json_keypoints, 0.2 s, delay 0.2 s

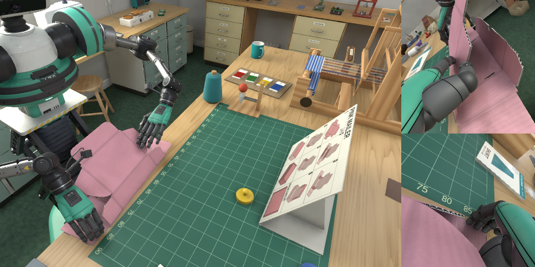R 453 -209 896, 0 0 -100, 99 -15 0, 71, tips 9 7 124, 21 93 126, 4 93 124, -12 95 121, -28 96 106. L 390 170 930, 4 -21 -98, -16 96 -21, 46, tips 52 -87 75, 27 -144 96, 5 -154 102, -18 -145 97, -40 -122 86. Base. Camera 949 -414 1615, -39 66 -64, 85 53 3
{"right": {"points": [452.6, -208.7, 1016.4, 407.7, -202.4, 896.3, 498.1, -215.8, 896.6], "thumb": [9.4, 7.0, 123.7], "index": [20.8, 93.3, 125.6], "middle": [4.3, 93.3, 124.4], "ring": [-12.0, 95.5, 121.3], "little": [-27.7, 96.0, 106.4]}, "left": {"points": [386.0, 194.9, 1047.5, 385.0, 202.0, 923.2, 395.5, 137.9, 937.2], "thumb": [52.4, -87.3, 74.5], "index": [26.5, -143.6, 96.5], "middle": [4.7, -153.8, 102.0], "ring": [-17.7, -144.9, 97.5], "little": [-39.8, -122.2, 86.4]}, "base": [0.0, 0.0, 0.000]}

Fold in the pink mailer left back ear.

{"right": {"points": [451.2, -209.0, 1003.1, 400.8, -201.5, 884.1, 497.2, -216.2, 882.3], "thumb": [14.9, 1.0, 124.0], "index": [20.7, 93.8, 125.6], "middle": [4.2, 93.2, 125.4], "ring": [-12.0, 95.3, 121.3], "little": [-27.7, 95.8, 106.5]}, "left": {"points": [431.3, 203.5, 1064.3, 431.7, 203.5, 939.9, 440.4, 140.7, 957.3], "thumb": [53.4, -88.3, 74.5], "index": [26.8, -143.6, 96.9], "middle": [4.6, -153.6, 102.3], "ring": [-17.3, -145.3, 97.1], "little": [-39.9, -122.8, 85.2]}, "base": [0.0, -0.1, -0.001]}
